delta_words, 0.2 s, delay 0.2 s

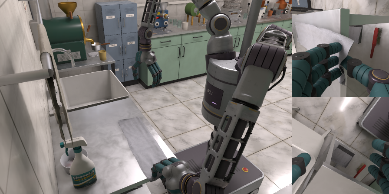R -5 704 1418, 0 100 0, 86 0 -51, 150, tips 0 -90 232, 37 88 235, 0 88 235, -37 88 235. L 77 818 650, -33 63 70, 27 78 -57, 1, tips 0 14 233, 37 -9 235, 0 -15 236, -37 -8 235. Camera 1695, 0 52 86, 100 0 0

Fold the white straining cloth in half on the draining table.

R right 0 open 1t500499501i500500500m500500500r500500500 L up 24 tipnear 2 tipright 1 close 1t500487494i500504498m500509497r500505497
